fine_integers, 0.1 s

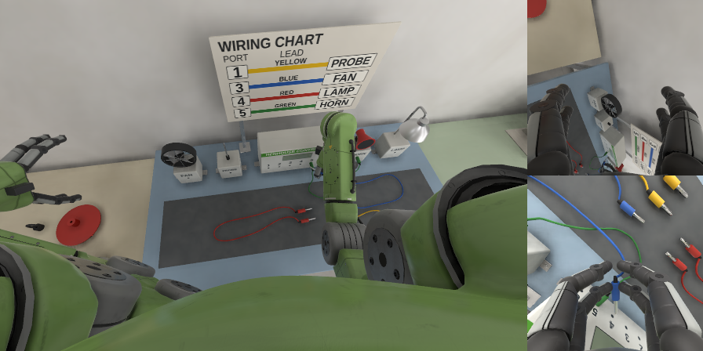R 409 -296 89, -9 -11 -99, -71 70 -1, 5, tips 19 -11 147, 18 10 147, -18 12 147, -18 -11 147. L 396 439 349, 70 -11 -71, 69 -15 71, 126, tips 18 74 147, 18 -74 147, -18 -74 147, -18 74 147. Base. Head -9 63. Camera 94 -9 774, 45 -7 -89, -15 -99 0
40878,-29604,8927,11640,-27749,999,548,1852,-1109,14700,1842,1039,14673,-1842,1183,14668,-1842,-1146,14662,39638,43895,34876,19046,15686,6792,12610,1842,7399,14658,1842,-7407,14654,-1842,-7407,14654,-1842,7406,14655,0,0,0,-1491,10986

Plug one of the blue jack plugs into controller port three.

40919,-27707,8885,9431,-28570,730,584,1851,-1051,14719,1842,1070,14685,-1842,-317,14068,-1842,252,14068,39646,43886,34873,19041,15683,6788,12610,1842,7400,14657,1842,-7407,14654,-1842,-7406,14654,-1842,7408,14654,4,2,1,-1485,10981
